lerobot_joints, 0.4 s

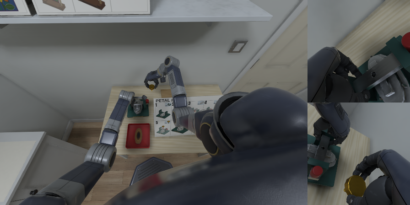R joints 19 37 0 66 34 -88 -65, 574 -263 191, 0 0 -100, 65 76 0, 33, tips 16 23 124, 24 71 125, 6 71 125, -11 43 56, -22 41 51. L joints -31 40 -8 44 -9 -52 17, 574 -97 91, -1 10 -99, -92 39 5, 14, tips 17 -27 124, 15 -66 125, 7 -45 63, -10 -43 56, -22 -42 51. Torso joints 759. Base. Head -27 57. Camera 97 -35 788, 49 -25 -84, -46 -89 0
{"right_j1.pos": 18.9, "right_j2.pos": 37.3, "right_j3.pos": 0.1, "right_j4.pos": 66.5, "right_j5.pos": 34.1, "right_j6.pos": -88.3, "right_j7.pos": -64.6, "right_grip.pos": 35, "right_thumb_x.pos": 15.9, "right_thumb_y.pos": 22.8, "right_thumb_z.pos": 124.5, "right_index_x.pos": 23.8, "right_index_y.pos": 70.8, "right_index_z.pos": 125.4, "right_middle_x.pos": 6.4, "right_middle_y.pos": 71.2, "right_middle_z.pos": 125.2, "right_ring_x.pos": -10.5, "right_ring_y.pos": 43.0, "right_ring_z.pos": 55.9, "right_little_x.pos": -21.9, "right_little_y.pos": 41.5, "right_little_z.pos": 51.1, "left_j1.pos": -30.6, "left_j2.pos": 40.0, "left_j3.pos": -8.4, "left_j4.pos": 44.3, "left_j5.pos": -9.2, "left_j6.pos": -52.2, "left_j7.pos": 17.3, "left_grip.pos": 14, "left_thumb_x.pos": 16.6, "left_thumb_y.pos": -26.7, "left_thumb_z.pos": 124.0, "left_index_x.pos": 15.1, "left_index_y.pos": -66.2, "left_index_z.pos": 125.3, "left_middle_x.pos": 7.0, "left_middle_y.pos": -45.1, "left_middle_z.pos": 62.9, "left_ring_x.pos": -10.0, "left_ring_y.pos": -43.1, "left_ring_z.pos": 55.9, "left_little_x.pos": -22.0, "left_little_y.pos": -42.1, "left_little_z.pos": 50.6, "t1.pos": 759.4, "forward.pos": 0.0, "left.pos": 0.0, "turn_left.pos": 0.0, "pan.pos": -27.1, "tilt.pos": 56.6}

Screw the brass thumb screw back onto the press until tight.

{"right_j1.pos": 18.2, "right_j2.pos": 38.2, "right_j3.pos": -0.8, "right_j4.pos": 65.3, "right_j5.pos": 35.5, "right_j6.pos": -90.1, "right_j7.pos": -67.6, "right_grip.pos": 19, "right_thumb_x.pos": 17.9, "right_thumb_y.pos": 53.8, "right_thumb_z.pos": 113.5, "right_index_x.pos": 21.7, "right_index_y.pos": 54.8, "right_index_z.pos": 121.2, "right_middle_x.pos": 5.8, "right_middle_y.pos": 56.1, "right_middle_z.pos": 119.6, "right_ring_x.pos": -10.7, "right_ring_y.pos": 43.2, "right_ring_z.pos": 55.5, "right_little_x.pos": -21.1, "right_little_y.pos": 40.6, "right_little_z.pos": 52.0, "left_j1.pos": -29.6, "left_j2.pos": 39.0, "left_j3.pos": -8.1, "left_j4.pos": 55.8, "left_j5.pos": -7.9, "left_j6.pos": -62.3, "left_j7.pos": 14.3, "left_grip.pos": 23, "left_thumb_x.pos": 15.6, "left_thumb_y.pos": -20.7, "left_thumb_z.pos": 124.0, "left_index_x.pos": 15.1, "left_index_y.pos": -72.2, "left_index_z.pos": 125.3, "left_middle_x.pos": 6.9, "left_middle_y.pos": -44.1, "left_middle_z.pos": 68.9, "left_ring_x.pos": -9.9, "left_ring_y.pos": -40.9, "left_ring_z.pos": 62.2, "left_little_x.pos": -21.1, "left_little_y.pos": -39.9, "left_little_z.pos": 56.7, "t1.pos": 759.4, "forward.pos": 0.1, "left.pos": 0.0, "turn_left.pos": 0.0, "pan.pos": -27.1, "tilt.pos": 56.6}
